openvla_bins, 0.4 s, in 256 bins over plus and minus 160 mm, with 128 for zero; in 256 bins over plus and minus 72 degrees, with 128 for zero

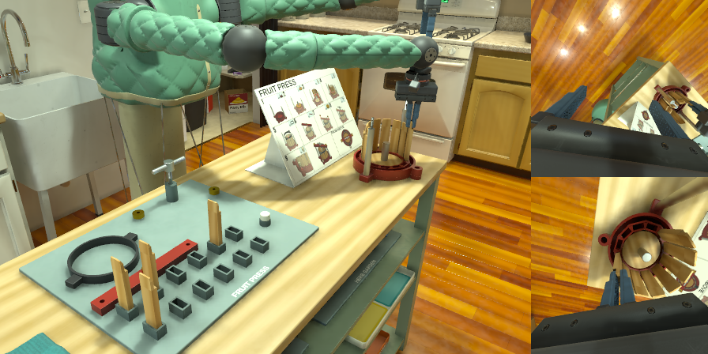R 436 -162 1343, 0 89 45, -99 -8 15, 5. L 553 -495 1543, 0 89 45, -16 45 -88, 110. Base. Camera 615, 0 -89 -45

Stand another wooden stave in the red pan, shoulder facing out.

129 134 131 128 128 128 0 128 128 128 128 128 128 255 128 128 128
